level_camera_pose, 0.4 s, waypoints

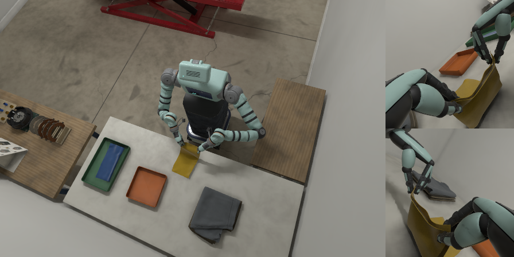R -213 1453 445, 29 91 -29, 9 -33 -94, 0, tips 13 30 105, 18 41 105, 6 41 106. L -103 1452 396, -36 93 -1, 69 28 67, 0, tips 13 -31 106, 19 -42 105, 3 -43 106. Base. Camera 1580, -9 93 36, 99 10 0
R447863361529591471509467406000t500500500i500500500m500500500 L474863349464593499569528567000t500500500i500500500m500500500 B500500500

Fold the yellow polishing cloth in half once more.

R444864357530592475507472404000t502522491i498486493m498493496 L472863345466594503570523567000t502475490i496516493m501508496
